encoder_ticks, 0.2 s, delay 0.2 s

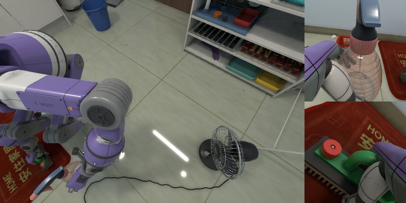R joints 52 27 -78 55 -29 -48 134, 336 -251 22, -6 -1 -100, 84 -54 -5, 46, tips 17 11 124, 20 73 125, 4 72 125, -12 71 121. L joints 75 91 -90 118 21 13 75, 359 249 366, -18 -58 -79, -96 27 2, 81, tips 16 -1 124, 21 -96 125, 4 -97 125, -12 -90 122. Torso joints 4. Base. Camera 285 633 1013, -43 -10 -90, -10 99 -6
2636,2355,1156,2669,1712,1500,3572,46,17,11,124,20,73,125,4,72,125,-12,71,121,2905,3084,1021,3389,2292,2197,2899,81,16,-1,124,21,-96,125,4,-97,125,-12,-90,122,4,0,0,2048

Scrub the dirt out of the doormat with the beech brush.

2617,2326,1141,2643,1687,1484,3602,31,19,56,112,20,48,118,5,61,121,-12,64,120,2906,3084,1021,3389,2290,2197,2901,66,17,-45,117,20,-66,125,5,-82,124,-12,-88,122,5,0,0,2049
